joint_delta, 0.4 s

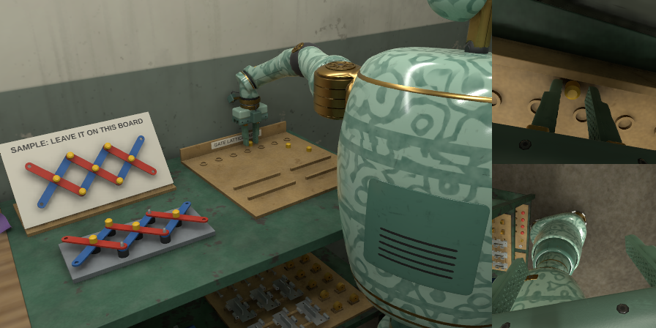R joints 137 51 -96 123 -96 120 -148, 344 -201 332, 0 0 -100, 0 -100 0, 110. L joints 100 36 126 47 -97 -77 14, 399 695 27, 0 0 -100, 93 -37 0, 27. Torso joints 322. Base. Camera -804 -140 628, 74 53 -42, 57 -82 -3

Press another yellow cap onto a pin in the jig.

L496502502496502501501473
